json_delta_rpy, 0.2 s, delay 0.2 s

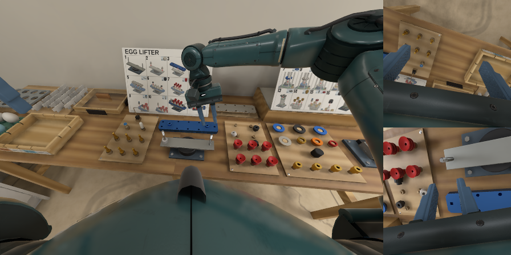R 430 -64 125, -27 -25 -93, 1 96 -27, 31. L 294 376 304, 0 0 -100, 0 100 0, 110. Base. Head 0 49. Camera 107 0 455, 66 0 -75, 0 -100 0

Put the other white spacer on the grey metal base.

{"right": {"position": {"x": 5.2, "y": -29.4, "z": 0.7}, "rotation": {"roll": -0.8, "pitch": 3.5, "yaw": 7.0}}}
